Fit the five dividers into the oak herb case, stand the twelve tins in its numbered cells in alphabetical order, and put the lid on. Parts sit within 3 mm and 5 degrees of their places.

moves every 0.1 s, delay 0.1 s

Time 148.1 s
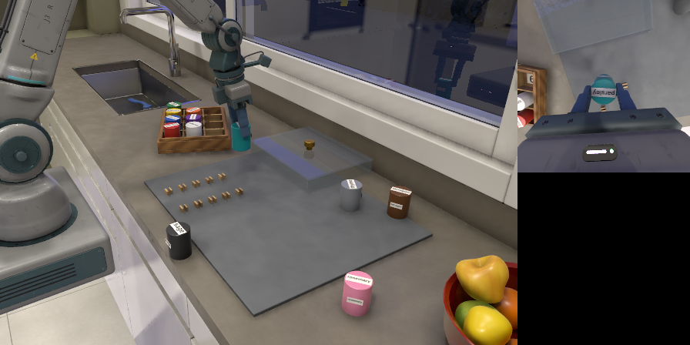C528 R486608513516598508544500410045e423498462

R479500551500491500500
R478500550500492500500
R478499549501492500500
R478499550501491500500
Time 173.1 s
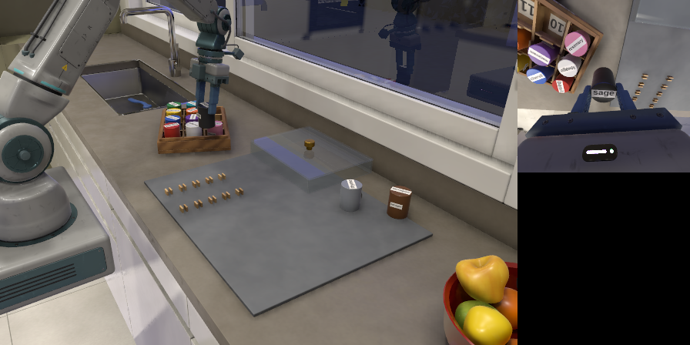C528 R463608549487598488568500427045e434515484

R502502555
R502504552
R501506547
R501507537
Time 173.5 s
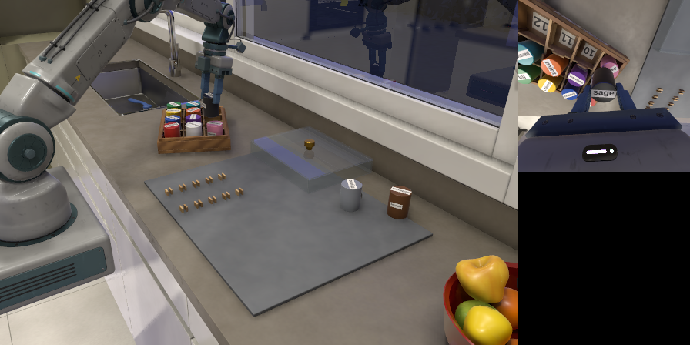C528 R464609571487598488568500427045e436532500

R501505526
R501502514
hold
R500500500
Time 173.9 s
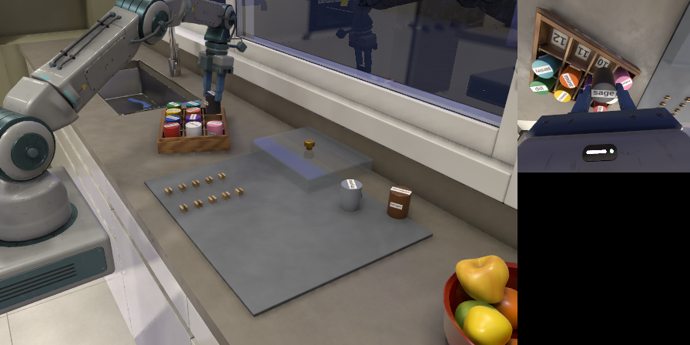C528 R464611578488598488568500427045e436541506

hold
R500502500
R500513500
R500526500
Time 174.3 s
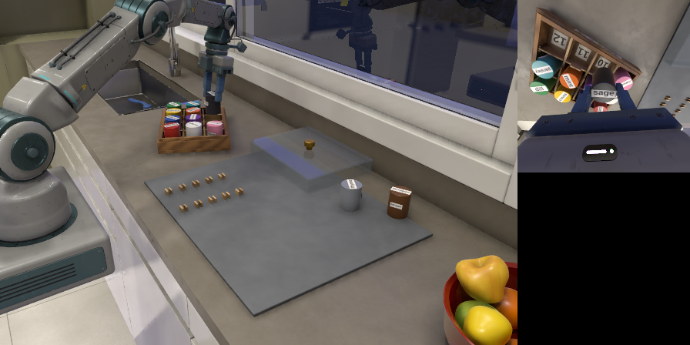C528 R464613578488599488568500427045e436542506

R500532500
R501530500
R500524500
R500518500
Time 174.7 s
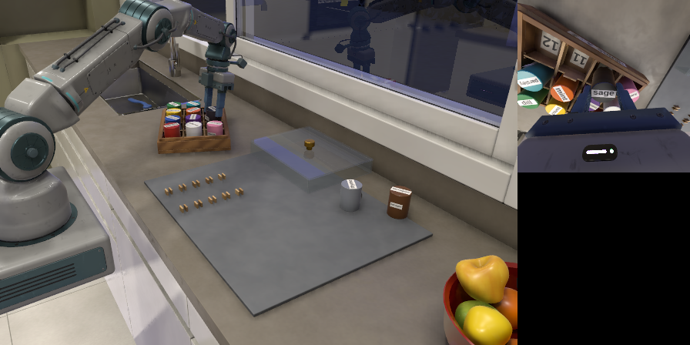C528 R464625579487598488568500427045e437546507

R500511500
R500506499
R500502499
hold
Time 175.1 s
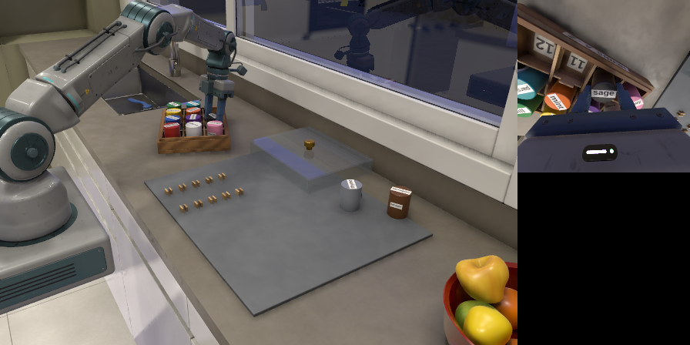C528 R464629578488599488568500427045e437547508

hold
R500500500500500500514
R500500500500500500510
hold
hold
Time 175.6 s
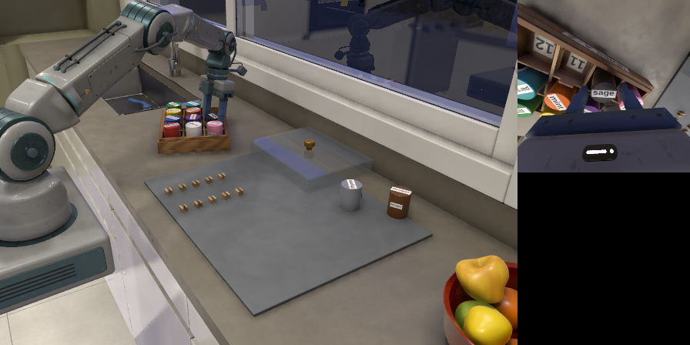C528 R464629579488599488568500427055e437547508

R500490499
R501473499
R510466491501500499500
R523473478502501498504
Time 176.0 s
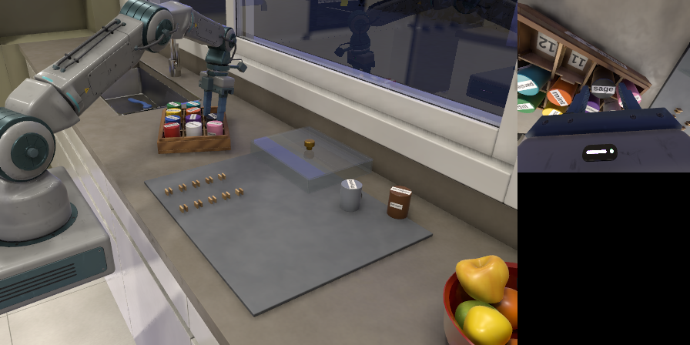C528 R464622578488599488568500427055e437542505

R534484467503501497500
R539492462503501497500
R539497461503501497500
R540500461503502496500
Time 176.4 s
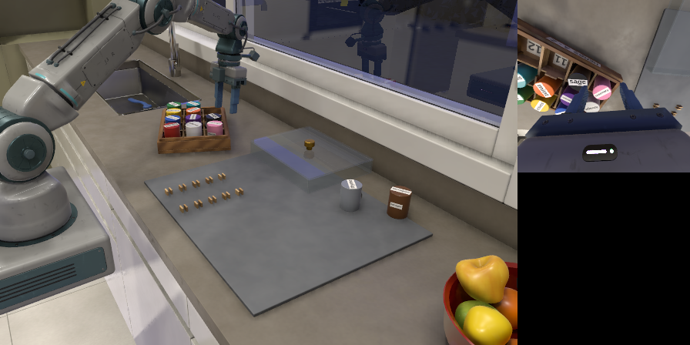C528 R479616564492599493567500426059e442531494

R541500461503502496500
R540500460503501496504e515487471
R540500460503501496500
R540499460503501496500
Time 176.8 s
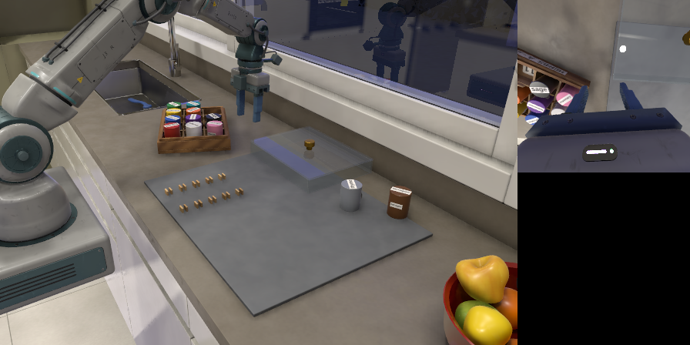C528 R496616547497600498565500424063e448525482

R540499460503501496500
R539499460503502496500
R540499459503502496500
R541499459503501496500
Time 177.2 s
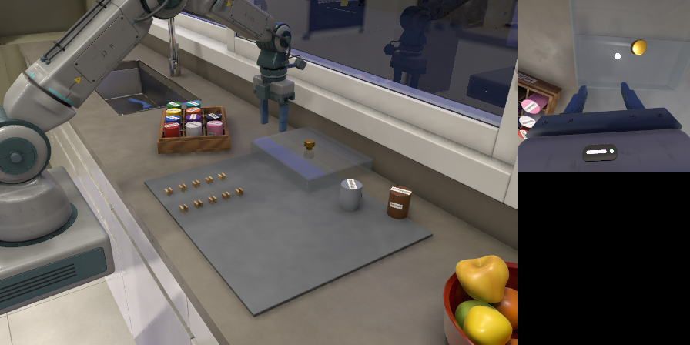C528 R512616530503600502563500423063e453522471

R541499460503501496505
R540499461503502496500
R540500461504502496500
R541500460503501496500
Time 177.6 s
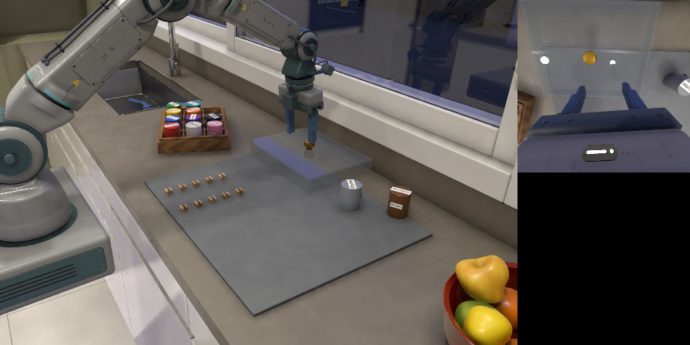C528 R530615513509599507562500421068e459523461

R541500460503501496500
R540500461503501496500
R539499461503502496500
R540499461503502496500
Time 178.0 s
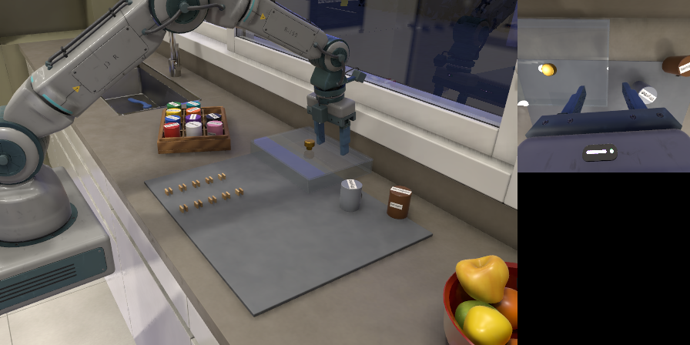C528 R547615496515598511561500421068e465527452

R540500462503501495504
R540501462503501495500
R538502462503501496500
R536505463503501496500
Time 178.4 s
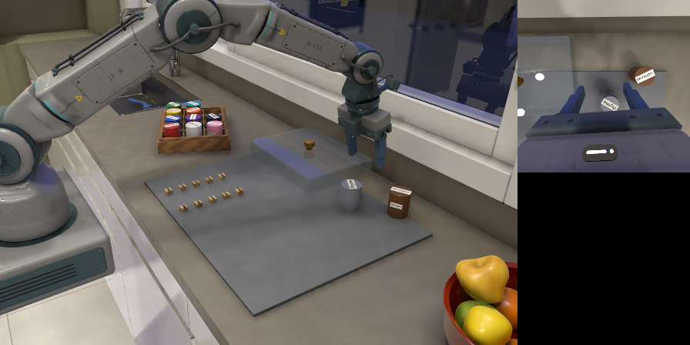C528 R564615480521597515559500419072e472535443

R531507469502501496500
R524508477502501497500
R515506486501501498503
hold
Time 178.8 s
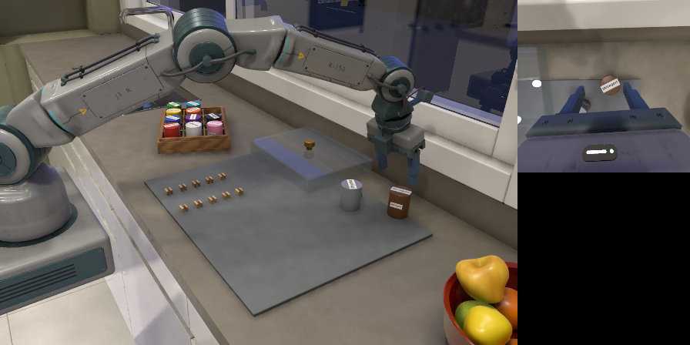C528 R576618468525595518558500419073e477544438

R501500499500500500495
R499499500500500500500
R500500500
hold
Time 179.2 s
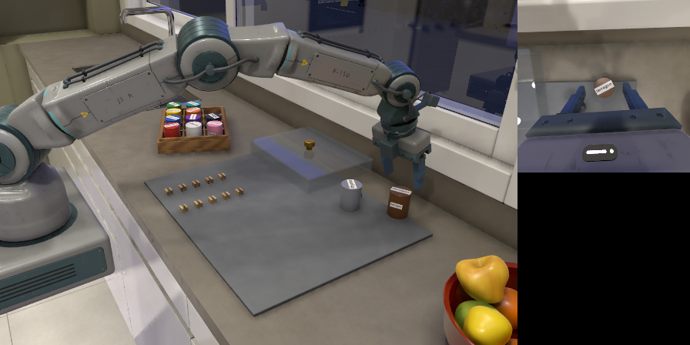C528 R577619467525595518558500418070e478545438

hold
R500513500
R501525500500500500489
R501527500
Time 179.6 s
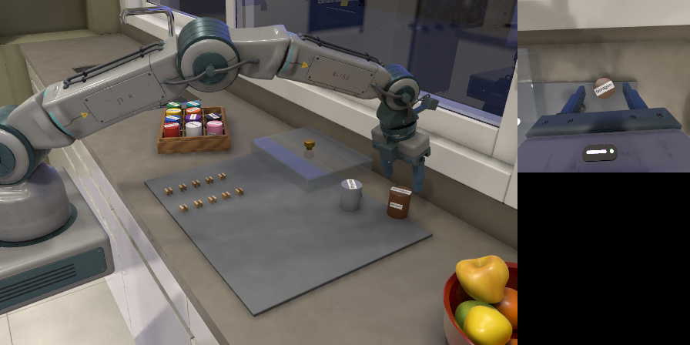C528 R577624467525595518558500418068e478547438

R500521500
R499511500
hold
hold
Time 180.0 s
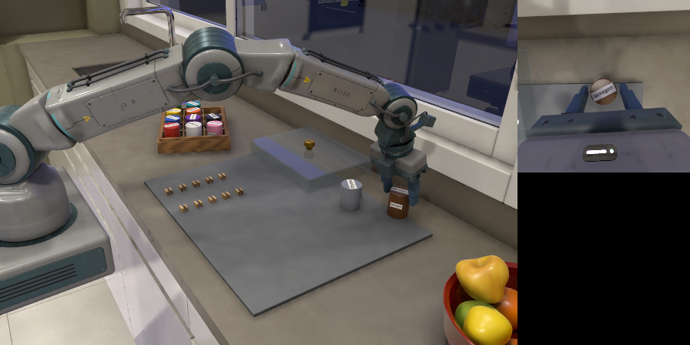C528 R577629467525595518558500418059e479549438

R500500500500500500476
hold
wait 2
R500498500
R500489500
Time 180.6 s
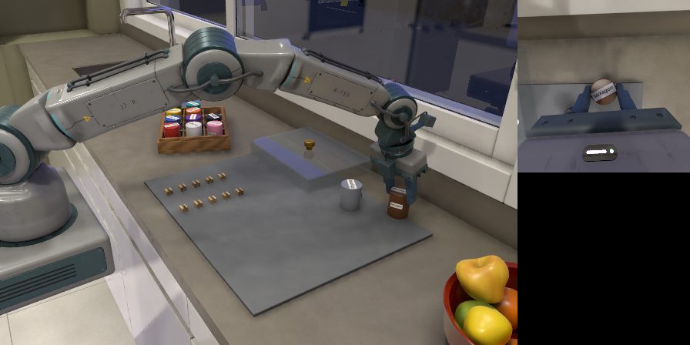C528 R577629467525595518558500418045e479549438

R500478500
R500470500
R500470500
R500481500
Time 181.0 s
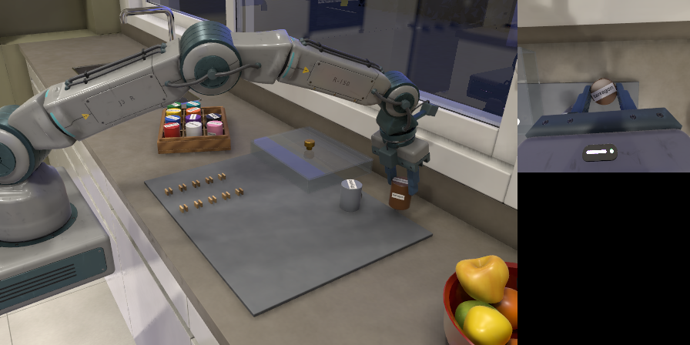C528 R577620467526595518558500418045e478545438

hold
hold
R500500500
R499497500
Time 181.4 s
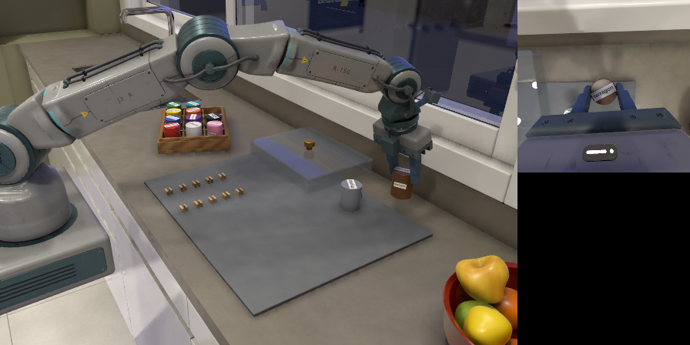C528 R577617467525595518558500418045e477545438

R497483502
R493471507
R481475521500499500500
R470488534500498500500
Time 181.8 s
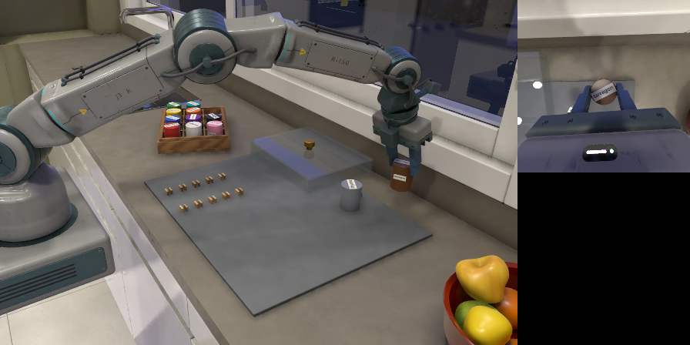C528 R575609469526595518558500418045e474538440

R464497542500497500500e480468510
R463499542500497500500e481473511
R462500542500497500500
R462500542
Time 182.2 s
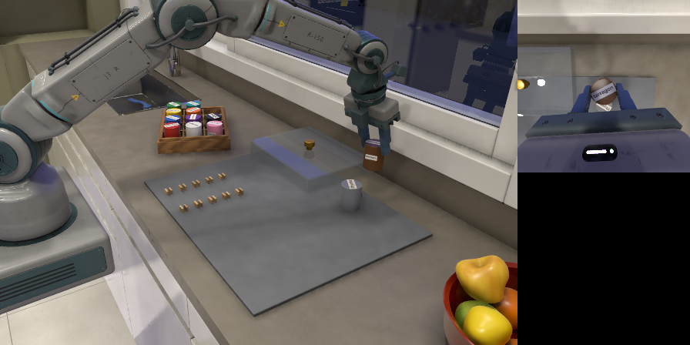C528 R560608486525595519561500421045e465525445

R462499542500498500500
R462499540500497500500
R462499540500497501500
R462500541500497501500
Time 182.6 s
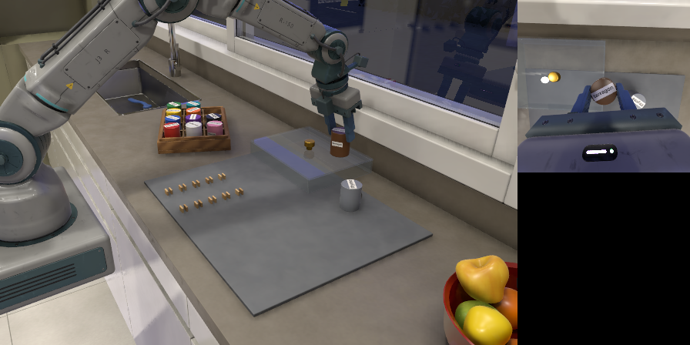C528 R543608504525595520564500423045e457518453

R463500542
R463500542500498500500
R463500542500497500500
R463499542500497500500
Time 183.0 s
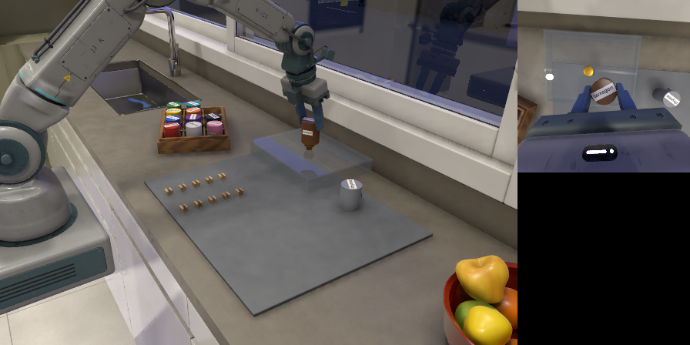C528 R528608522524595521566500425045e450514462

R463499541500497500500
R464499540
R463499541500498500500
R462500541500497500500
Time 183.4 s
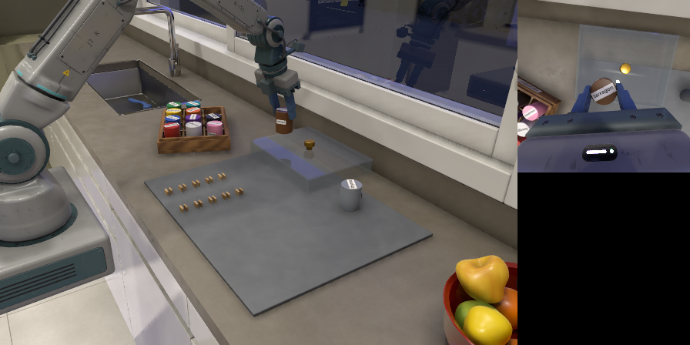C528 R512607539523595521569500427045e443513471

R463500541500497500500
R463500541501497500500
R463500542
R462500542500498500500
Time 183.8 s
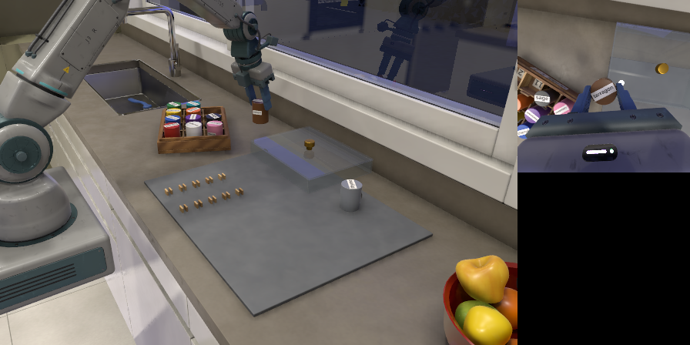C528 R496607557522595523572500430045e437514480

R462499541500497500500
R463499540500497500500
R463499541500498500500
R463501541500498500500e489514523
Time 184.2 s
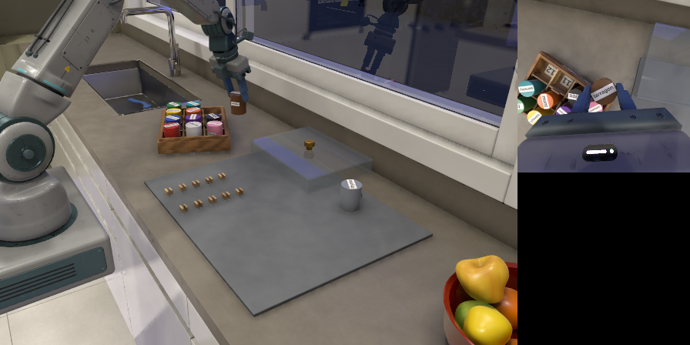C528 R480607575521595523574500433045e430518490

R465503539500497500500
R469505535
R475506528501498500500
R481506520
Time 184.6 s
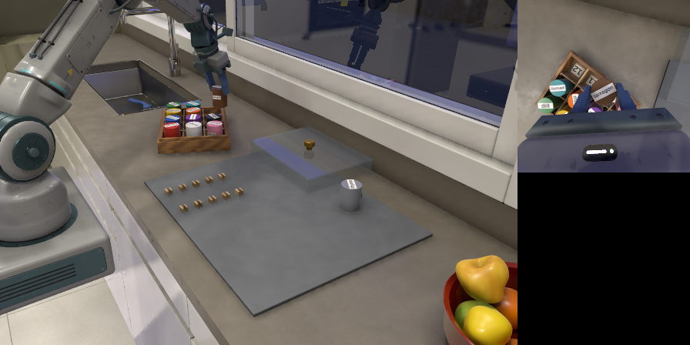C528 R466609591521595523576499435045e426525499

R491503510
hold
hold
hold
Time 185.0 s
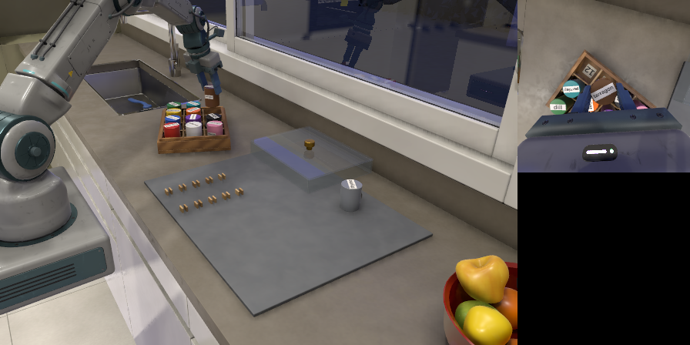C528 R463610595521595524577500436045e425526501

hold
R500514500
R500528500
R500534501
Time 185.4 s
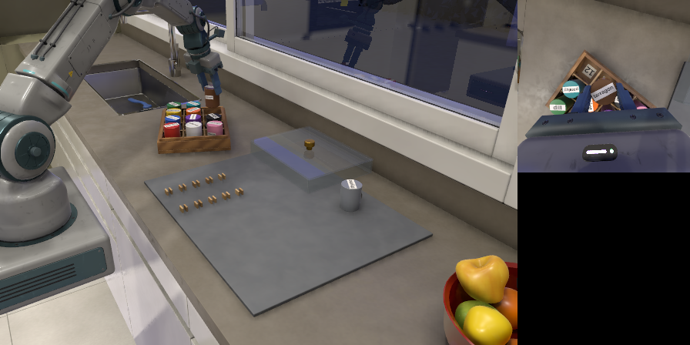C528 R463614595520595524577500436045e425528503

R500530501
R500524500
R500519500
R500512500
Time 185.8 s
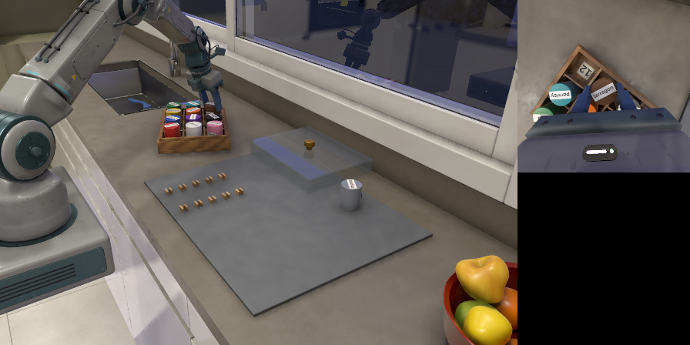C528 R463626595521595524577500436045e426533506

R500506500
R500502499
hold
hold
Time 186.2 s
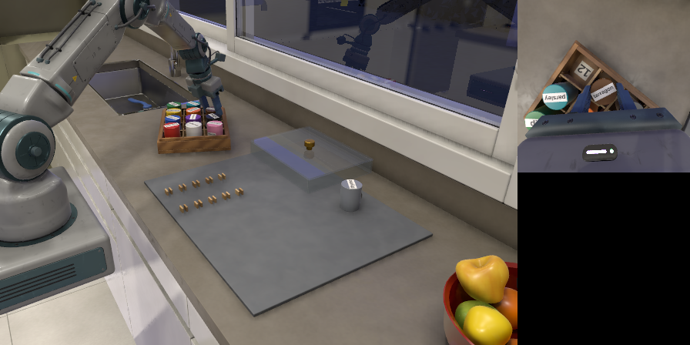C528 R463628595521595525577500436045e426533506

R500501500499500500514
R500501500499500500510
hold
hold
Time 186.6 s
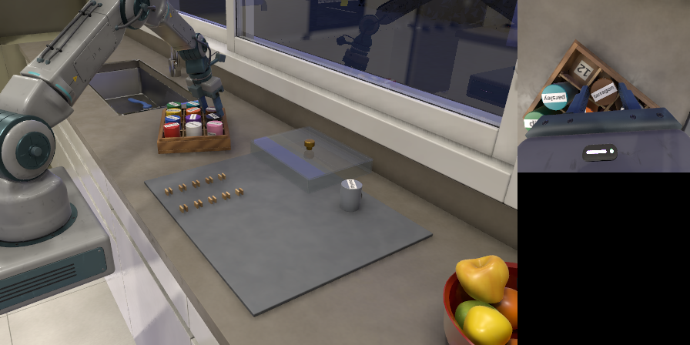C528 R463629595520595524577499436055e426534506

R500489499
R501472498
R507465489
R519472474
